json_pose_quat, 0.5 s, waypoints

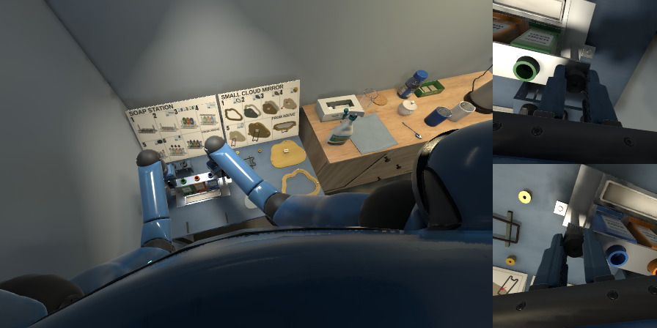R 483 2 124, -1 0 -100, -49 87 0, 22. L 484 235 124, 0 1 -100, -6 100 1, 24. Base. Camera 91 -16 951, 44 -11 -89, -24 -97 0
{"right": {"position": [0.483, 0.002, 0.124], "rotation": [0.003, 0.252, -0.968, 0.000], "gripper": 0.022}, "left": {"position": [0.484, 0.235, 0.124], "rotation": [0.000, -0.029, 1.000, 0.003], "gripper": 0.024}, "base": [0.000, 0.000, 0.000]}

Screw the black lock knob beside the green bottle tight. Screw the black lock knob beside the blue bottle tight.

{"right": {"position": [0.484, 0.003, 0.125], "rotation": [0.000, -0.301, -0.953, -0.001], "gripper": 0.013}, "left": {"rotation": [-0.002, 0.503, 0.864, 0.002], "gripper": 0.015}}
